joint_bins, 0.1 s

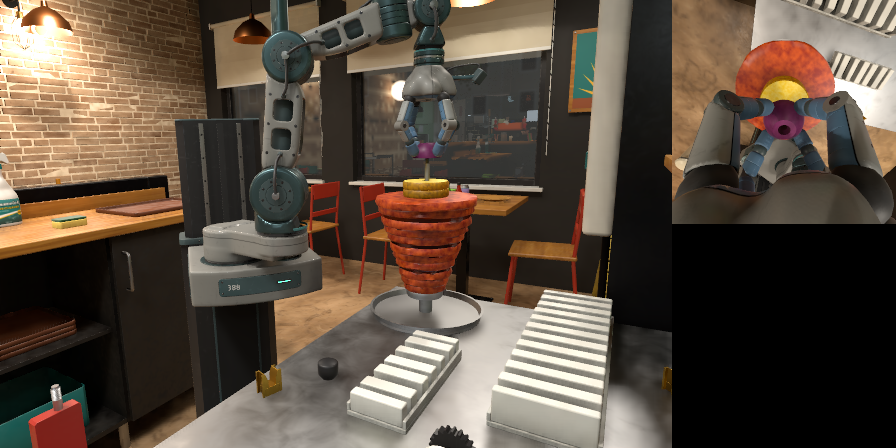R joints -33 -37 -1 82 0 99 152, 304 379 360, 0 0 -100, 15 -99 0, 45, tips 0 -31 156, 31 0 157, 0 33 157, -33 0 156. Torso joints 565. Base. Camera 1122 -96 382, -93 31 -19, 32 95 -3

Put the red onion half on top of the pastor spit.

130 126 126 137 129 120 127 48 128 128 128 128 128 128 128 128 128 128 128 128 128 128 128 128
